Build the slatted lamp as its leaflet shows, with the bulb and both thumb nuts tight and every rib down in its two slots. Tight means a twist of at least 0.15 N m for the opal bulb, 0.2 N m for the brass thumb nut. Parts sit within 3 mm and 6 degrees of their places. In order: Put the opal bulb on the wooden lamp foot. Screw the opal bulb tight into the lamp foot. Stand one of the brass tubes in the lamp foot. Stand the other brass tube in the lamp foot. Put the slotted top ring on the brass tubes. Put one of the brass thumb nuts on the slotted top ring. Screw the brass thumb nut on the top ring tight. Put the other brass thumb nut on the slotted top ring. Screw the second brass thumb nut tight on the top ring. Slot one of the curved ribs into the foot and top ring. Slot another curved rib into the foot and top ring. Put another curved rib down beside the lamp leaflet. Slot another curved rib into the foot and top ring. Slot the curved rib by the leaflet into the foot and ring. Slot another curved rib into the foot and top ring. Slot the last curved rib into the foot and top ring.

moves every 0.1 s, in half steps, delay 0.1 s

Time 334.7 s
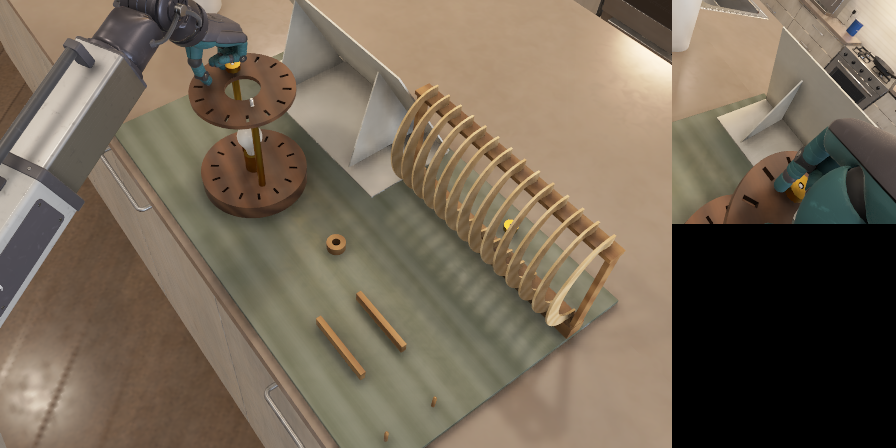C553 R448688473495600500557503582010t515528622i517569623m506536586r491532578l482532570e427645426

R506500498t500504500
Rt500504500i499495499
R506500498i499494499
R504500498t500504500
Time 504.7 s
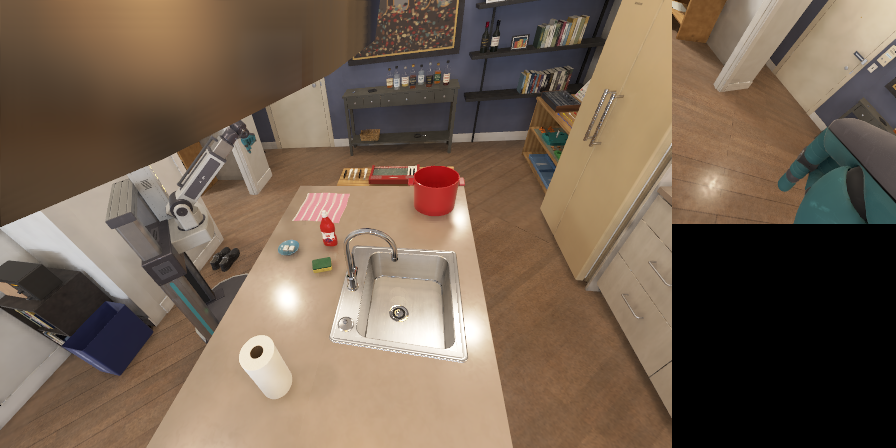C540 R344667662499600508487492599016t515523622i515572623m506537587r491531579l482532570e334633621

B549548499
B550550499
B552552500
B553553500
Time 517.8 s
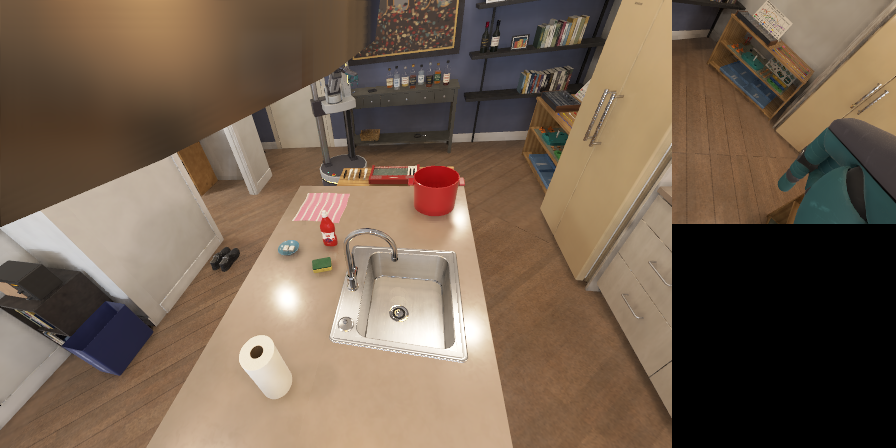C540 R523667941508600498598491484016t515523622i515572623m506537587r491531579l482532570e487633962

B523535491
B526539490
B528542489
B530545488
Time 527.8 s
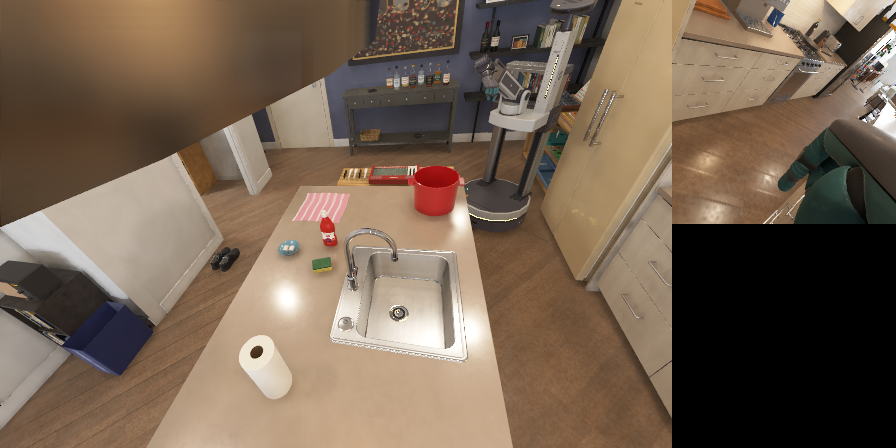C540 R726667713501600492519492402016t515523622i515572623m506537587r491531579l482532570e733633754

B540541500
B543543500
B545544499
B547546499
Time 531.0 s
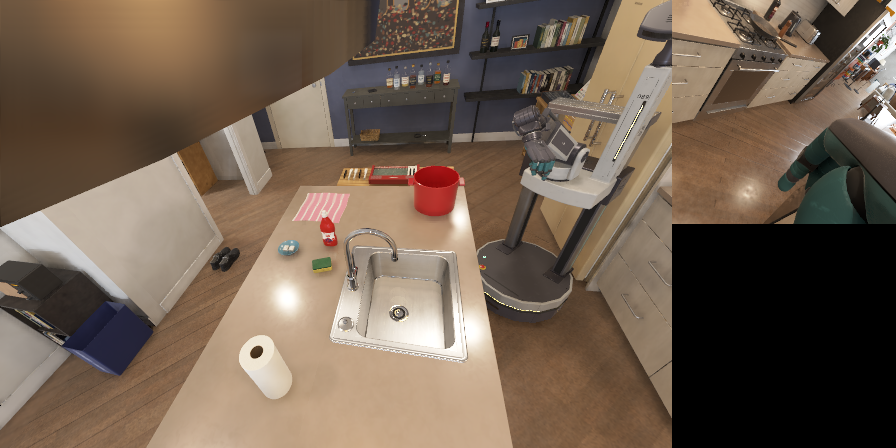C540 R677667483501600492518492402016t515523622i515572623m506537587r491531579l482532570e685633527

B531531500
B529529500
B526526499
B523522499
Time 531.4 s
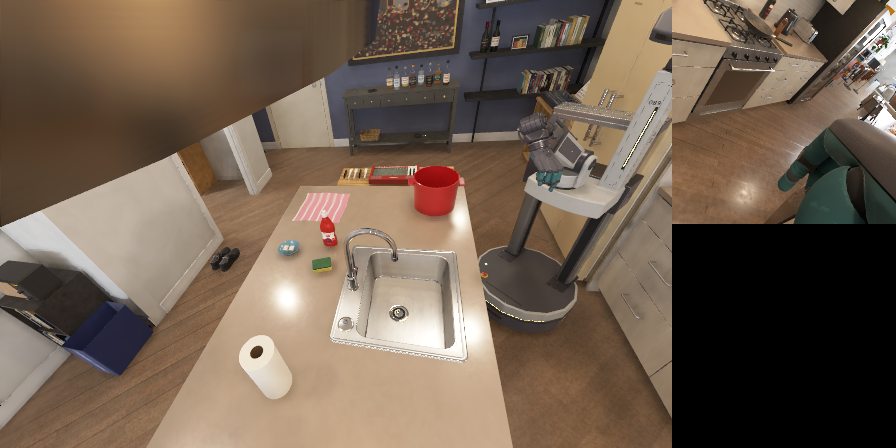C540 R673667468501600492518492402016t515523622i515572623m506537587r491531579l482532570e681633510

B520520500
B517517500
B514515500
B512512500
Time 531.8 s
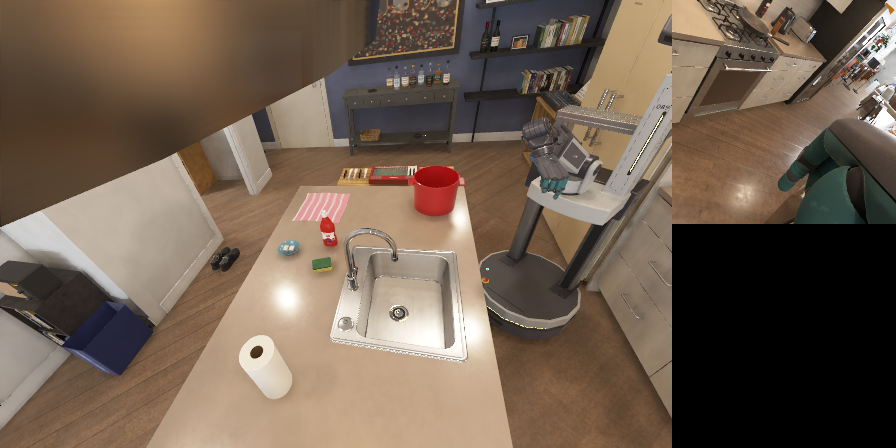C540 R671667458501600492518492402016t515523622i515572623m506537587r491531579l482532570e679633500

B509508500
B505505500
hold
B502502500
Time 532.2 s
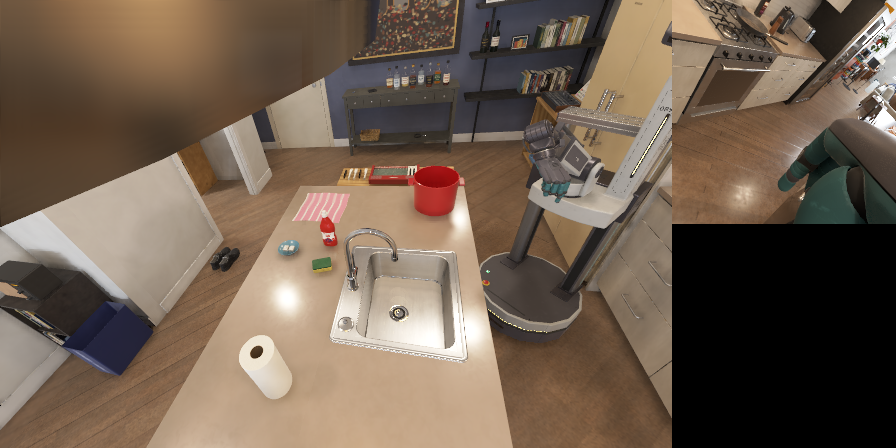C540 R670667455501600492518492402016t515523622i515572623m506537587r491531579l482532570e678633496

B504504500
B506507500
B509509499
B512512499
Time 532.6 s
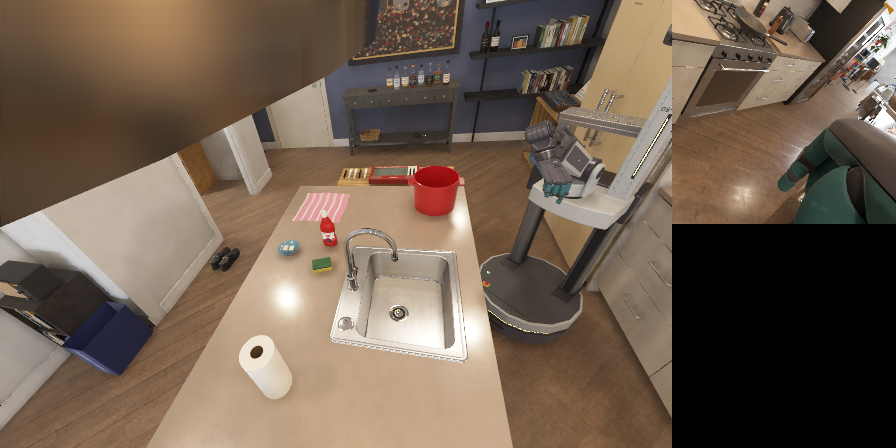C540 R670667451501600492518492402016t515523622i515572623m506537587r491531579l482532570e678633493

B515516499
B518519499
B520522498
B523525498
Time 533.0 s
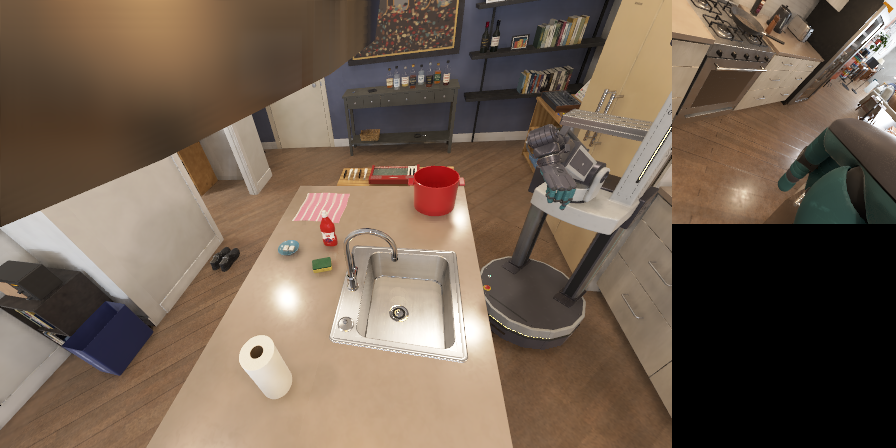C540 R667667442501600492517492402016t515523622i515572623m506537587r491531579l482532570e675633483

B526527498
B529529498
B531532498
B533536498
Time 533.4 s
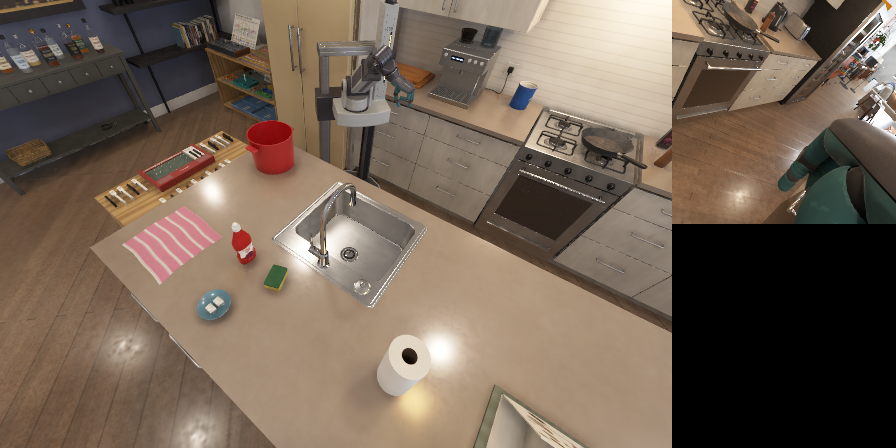C550 R585659566508600498597492476016t515523622i515572623m506537587r491531579l482532570e550625590

B535538497
B538540497
B539541497
B542544497
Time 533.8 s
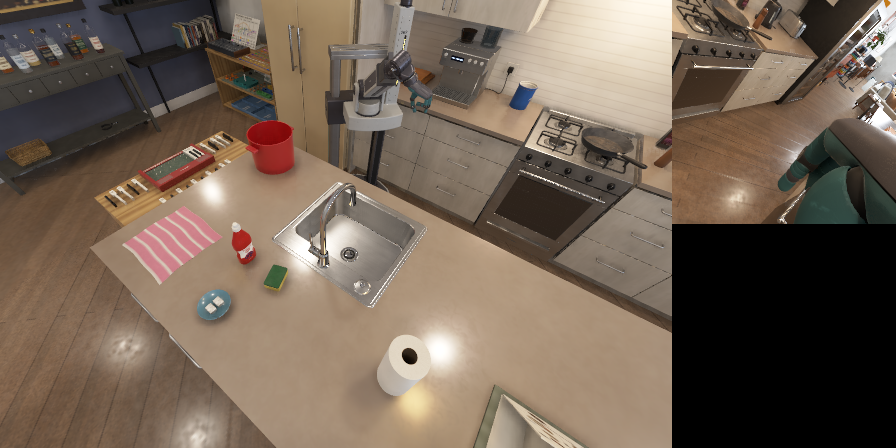C550 R603659553508600498597492476016t515523622i515572623m506537587r491531579l482532570e568625578

B544547497
B546548497
B546549496
B548551496
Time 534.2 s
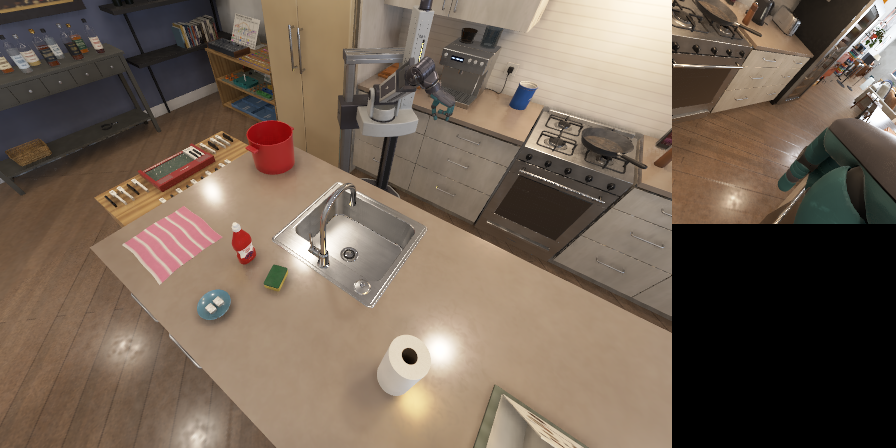C550 R624659537508600498596492475016t515523622i515572623m506537587r491531579l482532570e590625562

B550552496
B551553496
B551554496
B552556496
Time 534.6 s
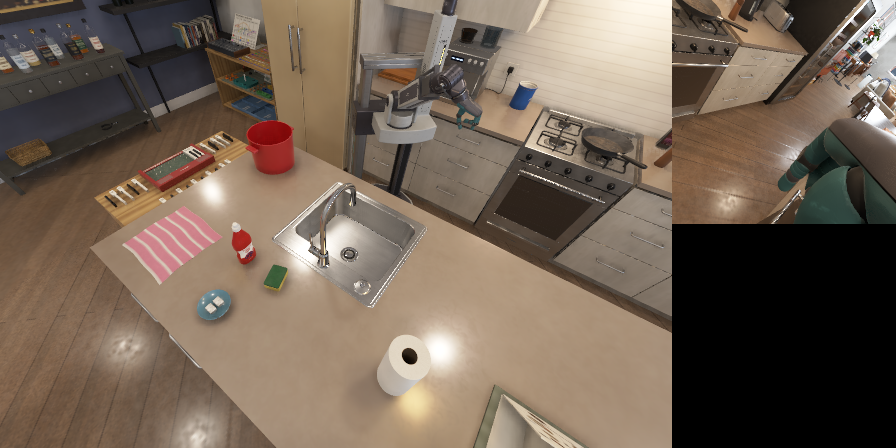C550 R650658516508600498596492473016t515523622i515572623m506537587r491531579l482532570e613625544

B553556496
B554556496
B555557496
B554557496
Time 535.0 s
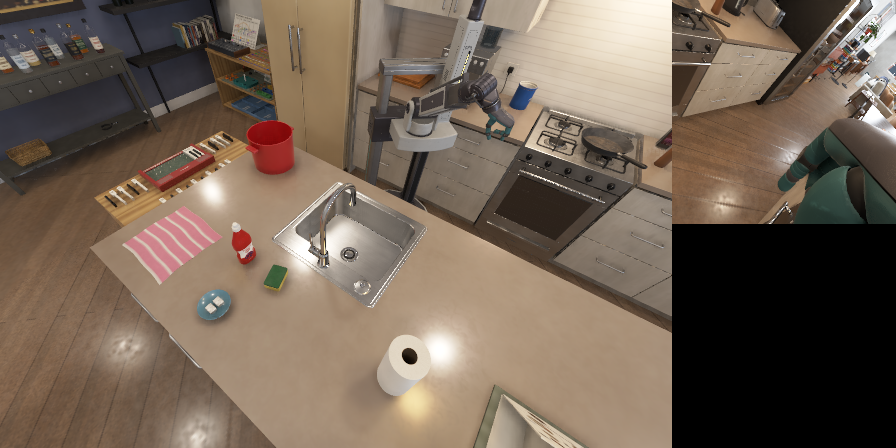C550 R672659499508600497596492472016t515523622i515572623m506537587r491531579l482532570e638625524

B554558496
B555558496
B554557496
B554557496
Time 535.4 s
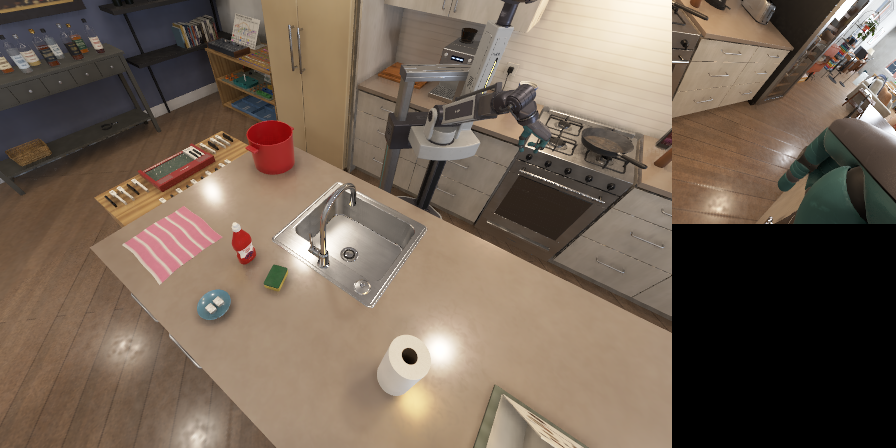C550 R697659478508600497595492471016t515523622i515572623m506537587r491531579l482532570e664625504

B553556496
B552555496
B551554496
B551553496
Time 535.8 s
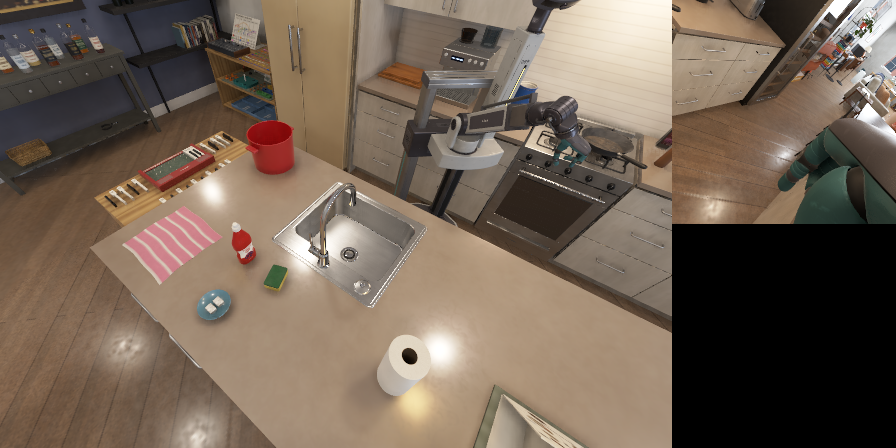C550 R724659456508600497595492470016t515523622i515572623m506537587r491531579l482532570e688625485

B550552496
B548551497
B546549497
B545548497
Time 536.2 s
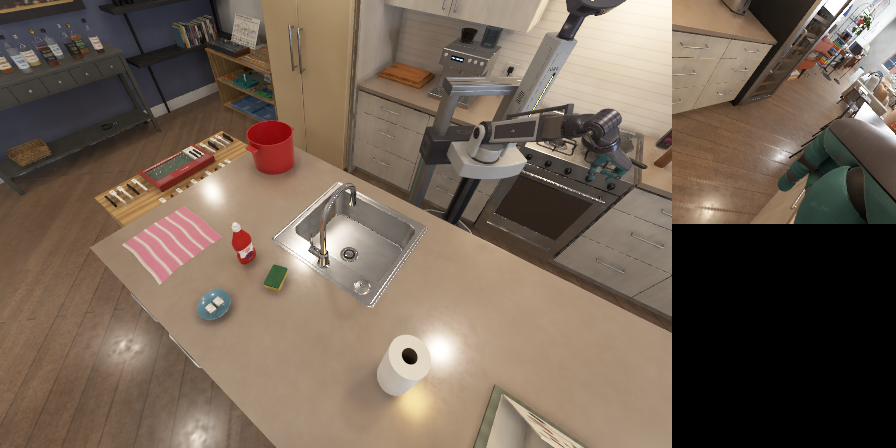C550 R743659439508600497595492469016t515523622i515572623m506537587r491531579l482532570e710625466

B544546497
B542544497
B540542497
B537540497
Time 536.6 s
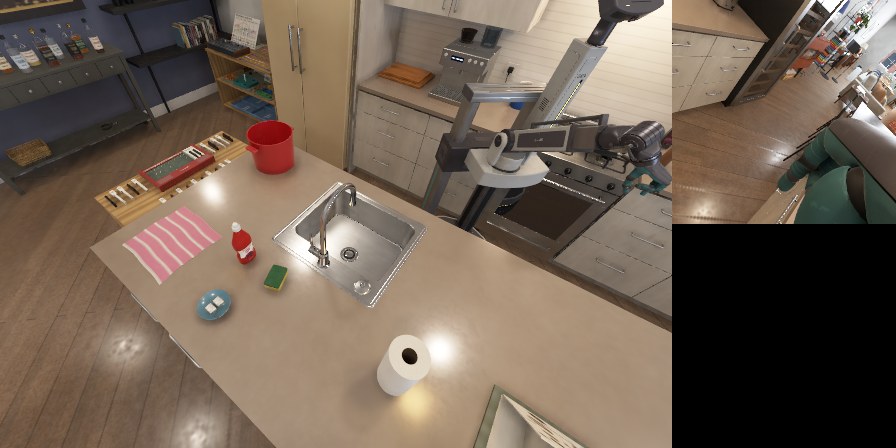C550 R764659421508600497594492468016t515523622i515572623m506537587r491531579l482532570e729625450

B536538497
B534535497
B531532498
B528530498
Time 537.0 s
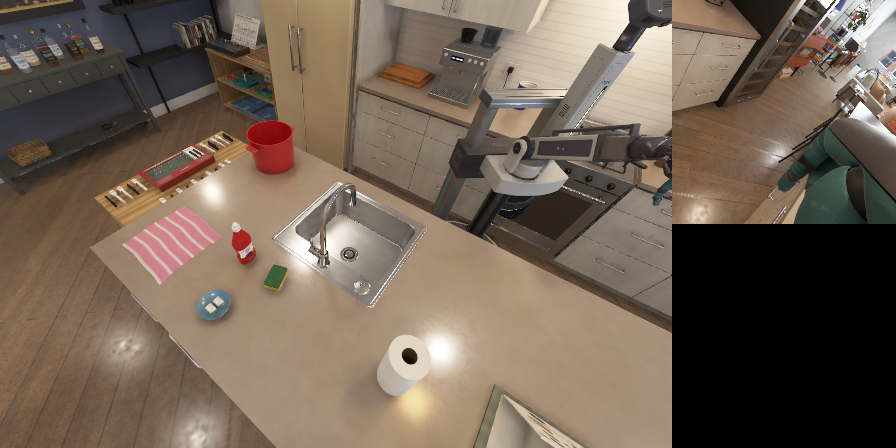C550 R776659409508600497594492468016t515523622i515572623m506537587r491531579l482532570e744625437

B526528498
B524525498
B521522498
B517519499
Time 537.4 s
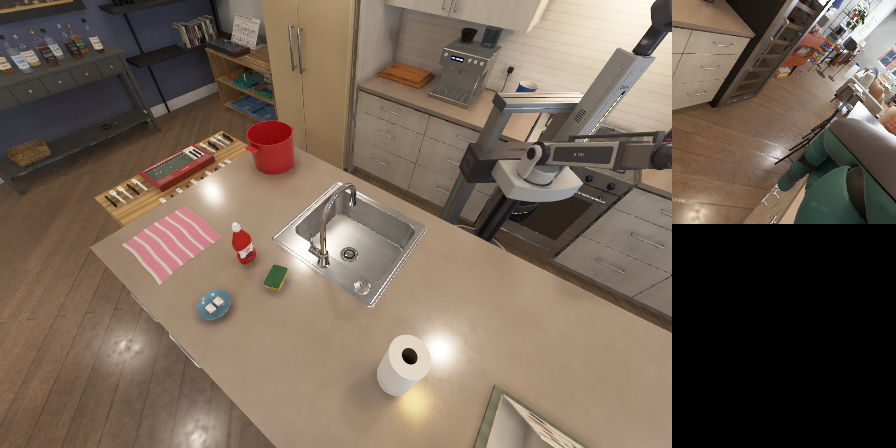C550 R787659400508600497594492467016t515523622i515572623m506537587r491531579l482532570e755625427

B515516499
B512513499
B510510499
B507507500
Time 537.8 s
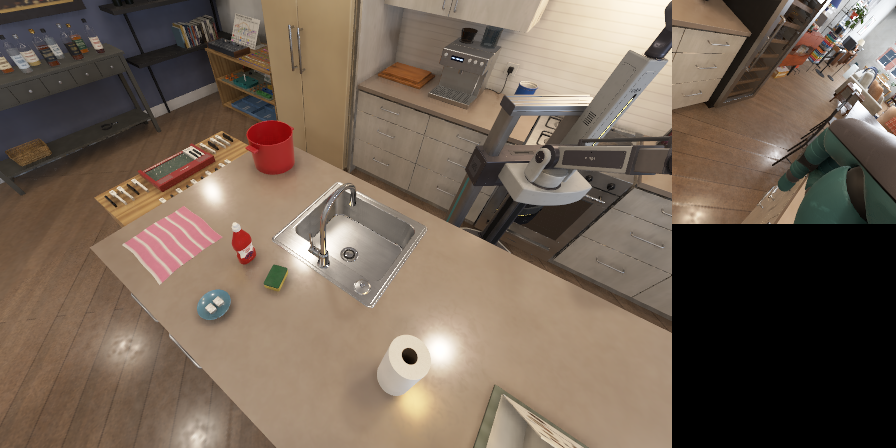C550 R793659395508600497594492467016t515523622i515572623m506537587r491531579l482532570e760625422

B504504500
hold
hold
hold
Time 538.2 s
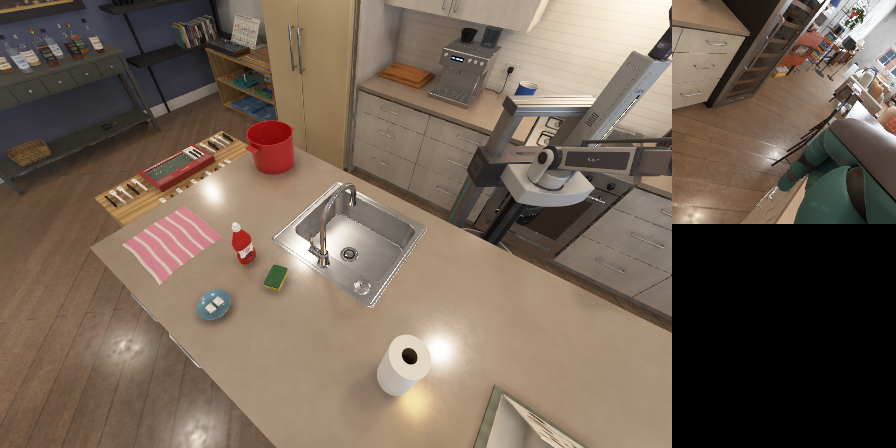C550 R794659394508600497594492467016t515523622i515572623m506537587r491531579l482532570e761625421

hold
hold
B501501499
B503506496
B507513492
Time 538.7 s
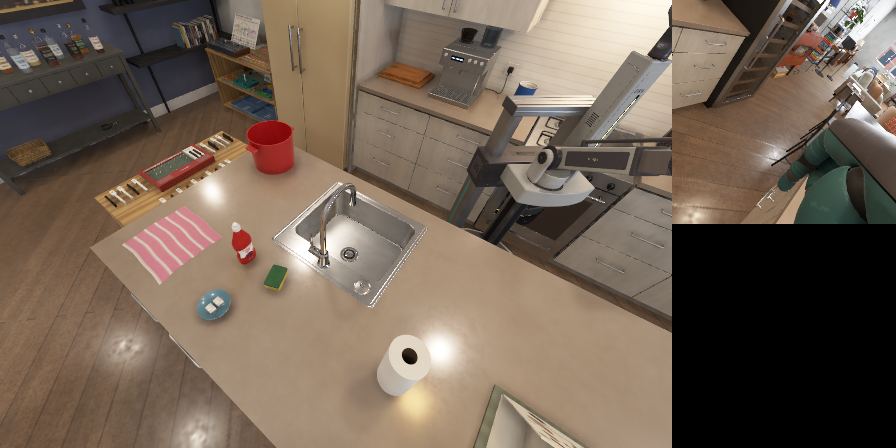C550 R793658393508600497594491466016t515523622i515572623m506537587r491531579l482532570e762625421

B512520487
B516526482
B520533477
B524539473
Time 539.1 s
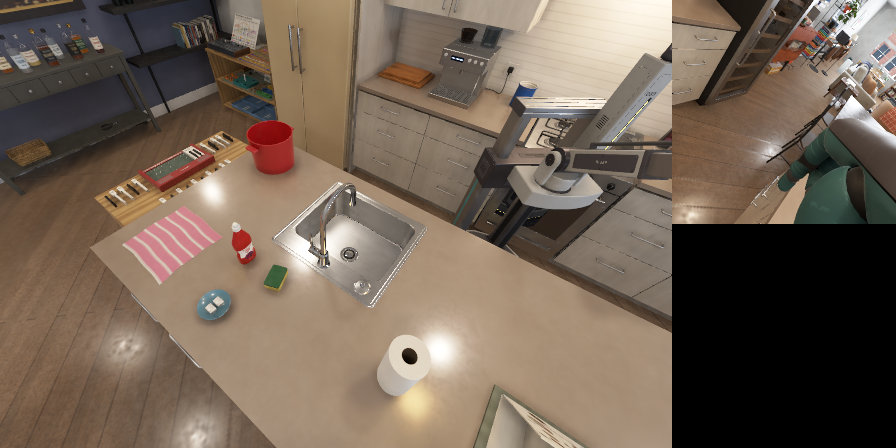C550 R798658386508600497592491462016t515523622i515572623m506537587r491531579l482532570e767625415

B528545469
B531550466
B533555463
B535557461
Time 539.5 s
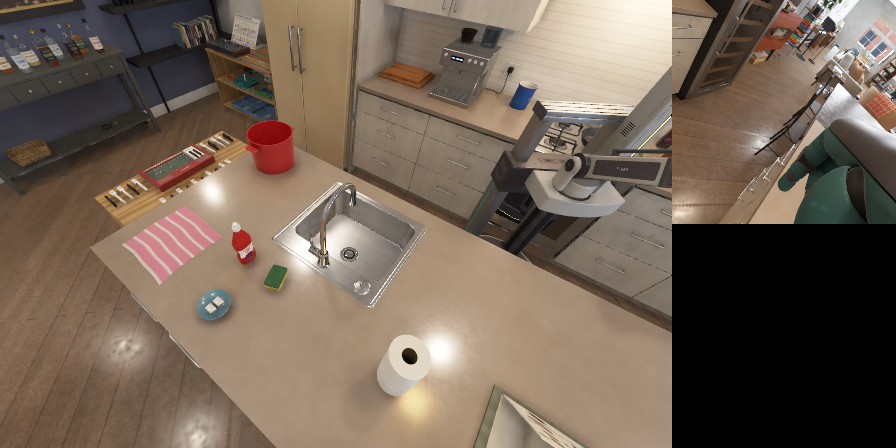C550 R806659368507600496587492452016t515523622i515572623m506537587r491531579l482532570e778625402

B537559460
B539561458
B540563457
B539563457
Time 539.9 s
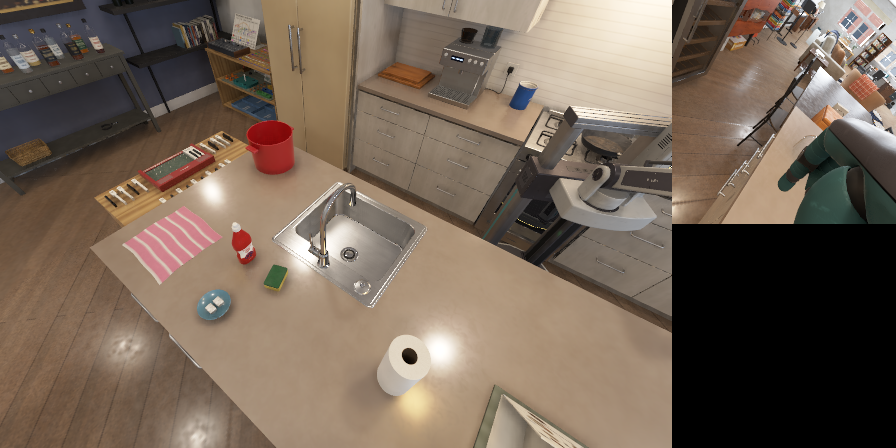C550 R812659351507600495582492443016t515523622i515572623m506537587r491531579l482532570e788625386

B539563457
B538560459
B536557461
B534555462
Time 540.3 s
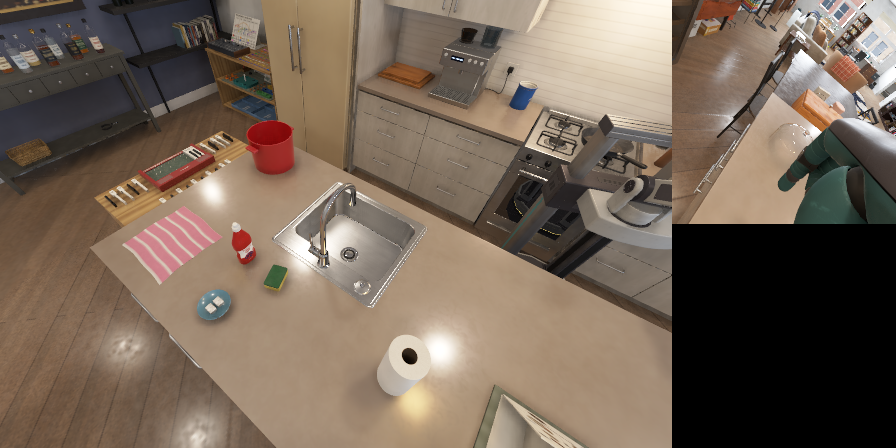C550 R817659328506600494573492432016t515523622i515572623m506537587r491531579l482532570e797625368

B531550466
B528545469
B524540473
B521535477
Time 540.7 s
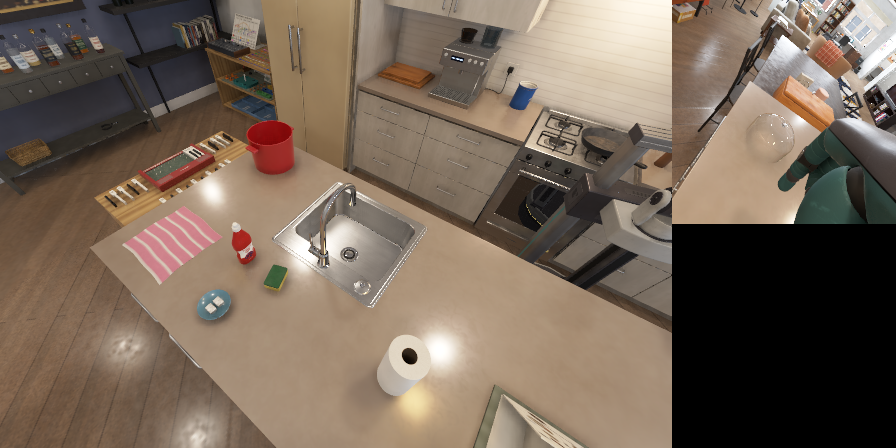C550 R818659314505600494568492427016t515523622i515572623m506537587r491531579l482532570e802625354

B517528481
B513521485
B508514490
B504507495
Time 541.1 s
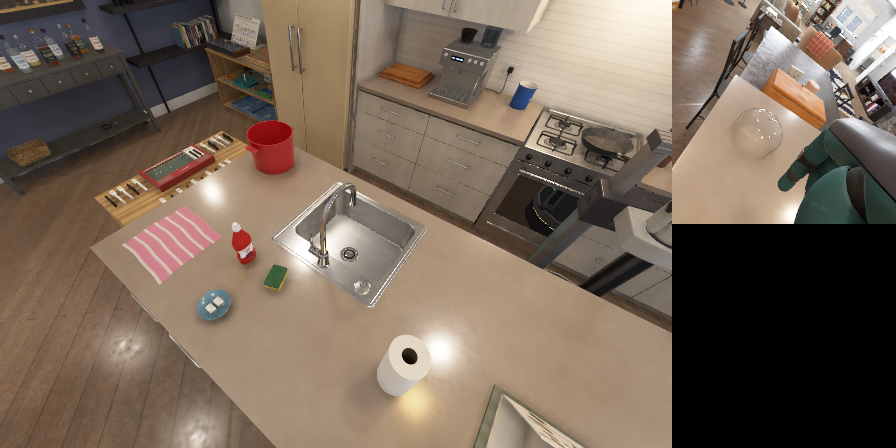C550 R818659306505600494564492424016t515523622i515572623m506537587r491531579l482532570e804625347

B502506497
B504514495
B508525492
B512536487
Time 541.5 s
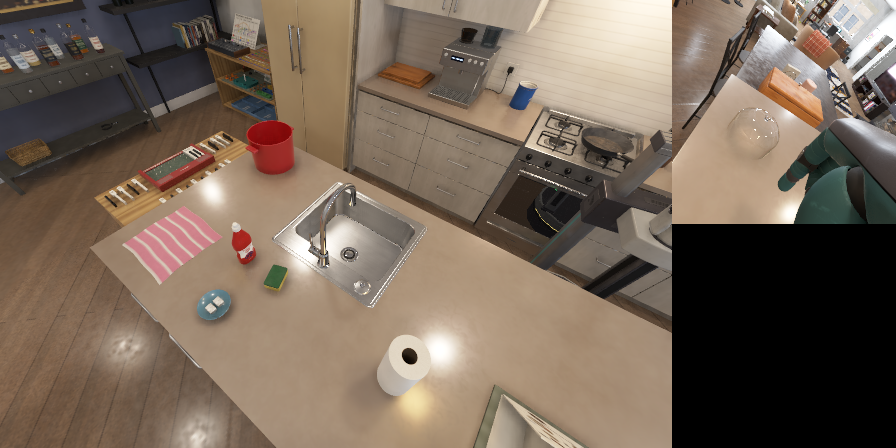C550 R820658304505600493563491423016t515523622i515572623m506537587r491531579l482532570e807625343

B515546484
B517554481
B519560478
B521563476
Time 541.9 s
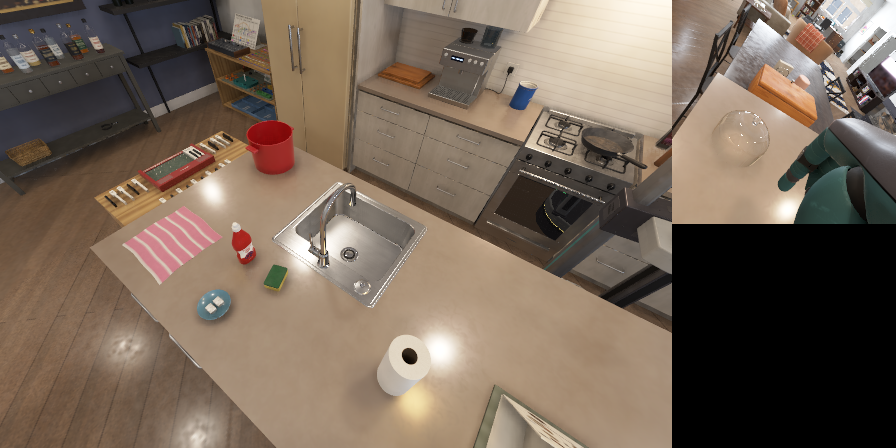C550 R829658289505600493559491419016t515523622i515572623m506537587r491531579l482532570e818625330

B521563477
B520563477
B519559478
B517553481
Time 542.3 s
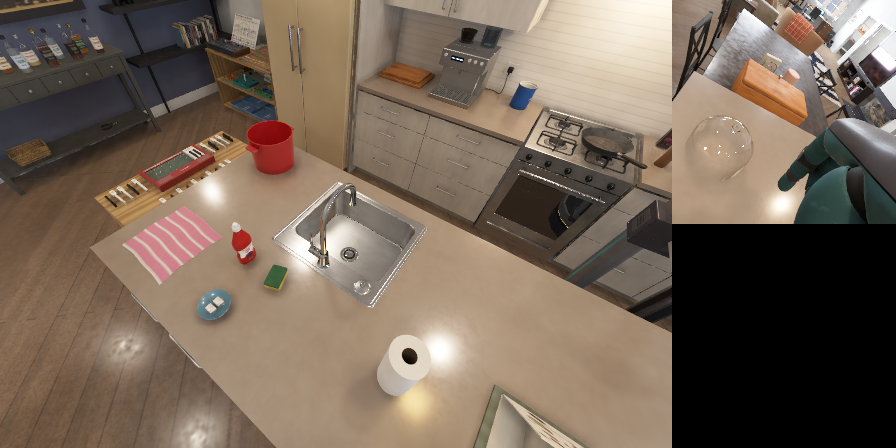C550 R838659271504600493553492416016t515523622i515572623m506537587r491531579l482532570e830625313

B514545484
B511535487
B508524491
B503511496
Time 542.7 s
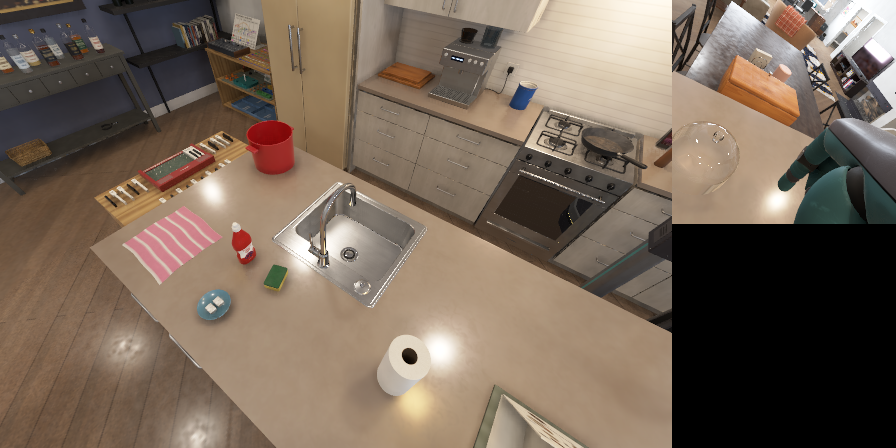C550 R843659260504600493550492414016t515523622i515572623m506537587r491531579l482532570e836625303

hold
hold
hold
hold
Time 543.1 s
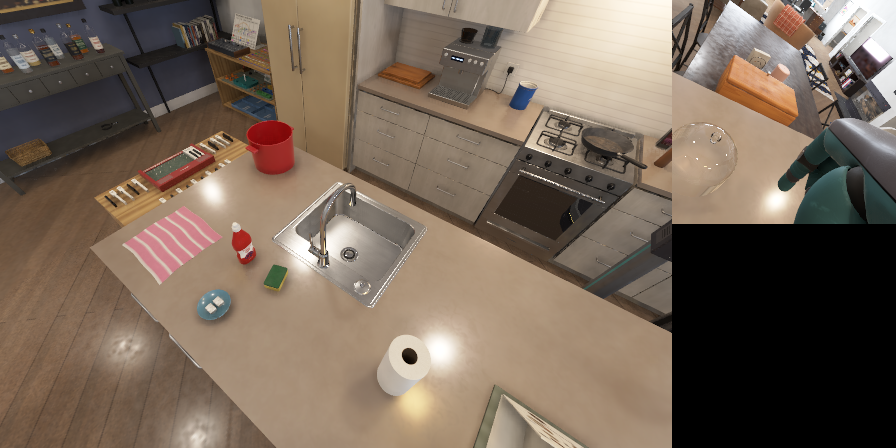C550 R843658260504600493550492414016t515523622i515572623m506537587r491531579l482532570e836625302

hold
hold
R483508493500508500500t501498500i500502500
R471516485501518498500
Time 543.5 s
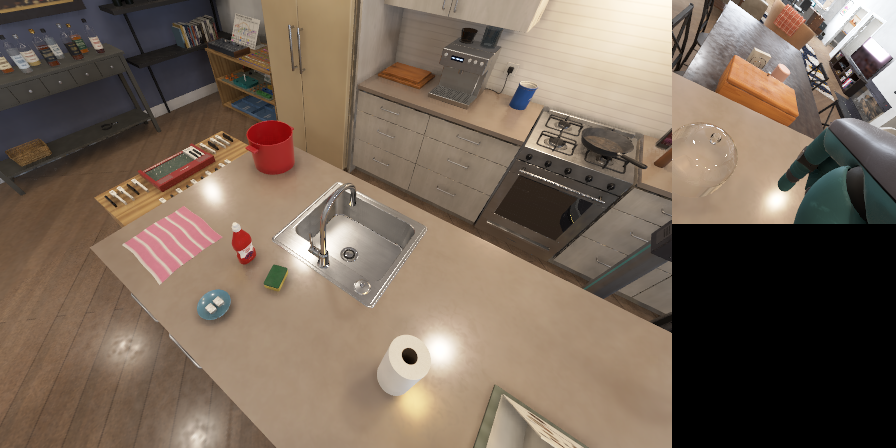C550 R842659260504600493548492413016t515523622i515572623m506537587r491531579l482532570e836626302

R457524476503528499500t500498500
R448528471503534499500
R443528469500536500500
R440530470499536502500
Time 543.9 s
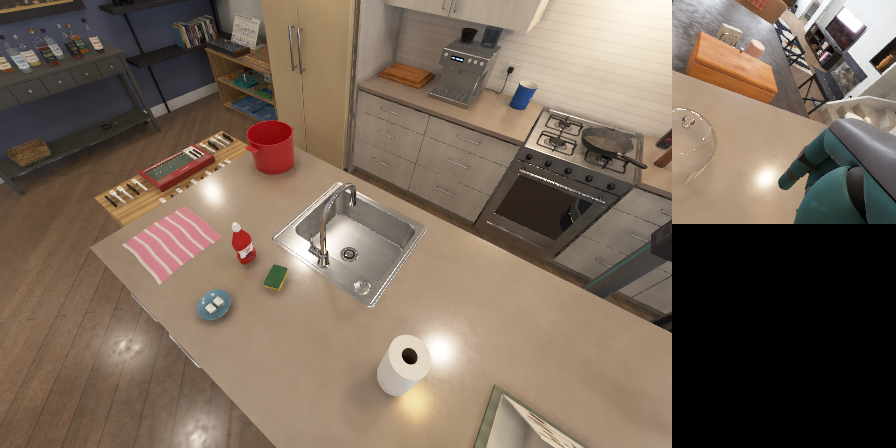C550 R832665254504600493527492404019t515521622i515574623m506537587r491531579l482532570e833630300

R438532472499536502500
R436532471497536501500
R432532470497536501500
R430536469497536501500
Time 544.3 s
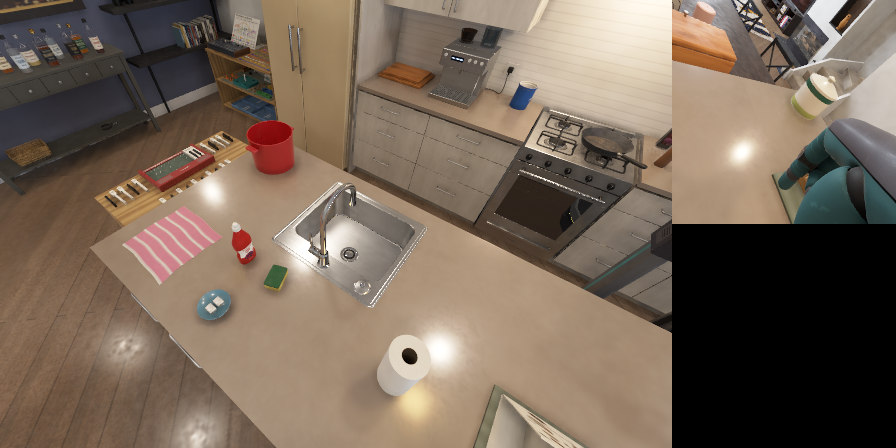C550 R819671248502600492502492400019t515521622i515574623m506537587r491531579l482532570e828635297

R426540468497536501500
R425544466497536503500
R422548461497536503500
R425552459497534503500
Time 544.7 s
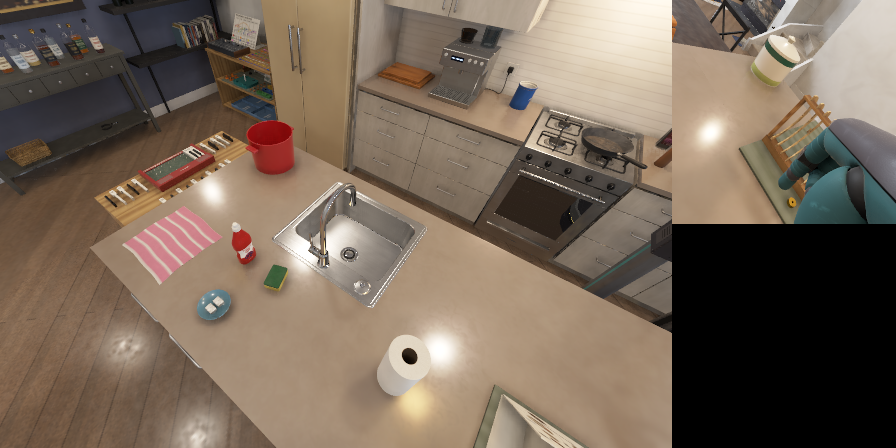C550 R804680241499600491477491403019t515521622i515574623m506537587r491531579l482532570e822643291

R427556458497532503500
R430558457497528503500
R430558455497524503500
R429558452499522504500
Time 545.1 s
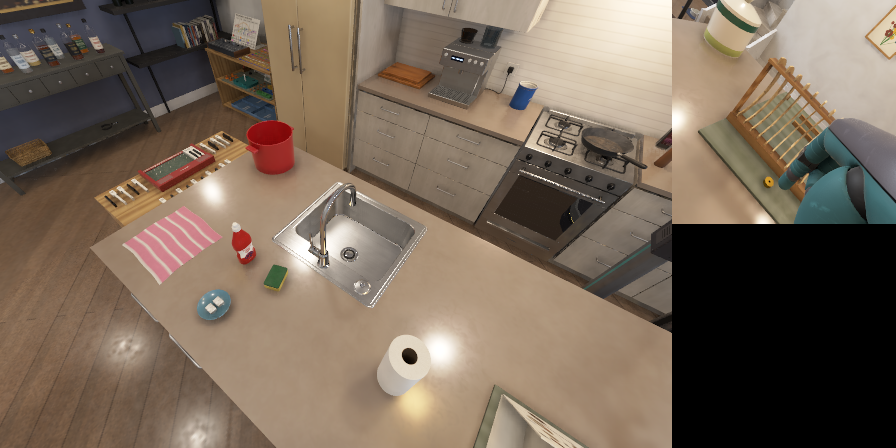C550 R789692232496599490458489410019t515521622i515574623m506537587r491531579l482532570e815653282

R431560447499520504500
R438560445497518501500
R442562444497516501500
R447564443499514502500
